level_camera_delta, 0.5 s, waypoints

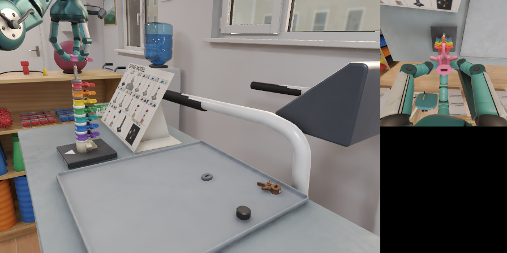R -334 52 780, 0 100 1, 13 1 -99, 26, tips 0 -22 153, 20 12 153, -16 9 152. Base. Camera 1231, 1 31 95, 100 -4 0

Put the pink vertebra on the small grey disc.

R501505500500500500485t500505498i493498497m504499498 B500500500
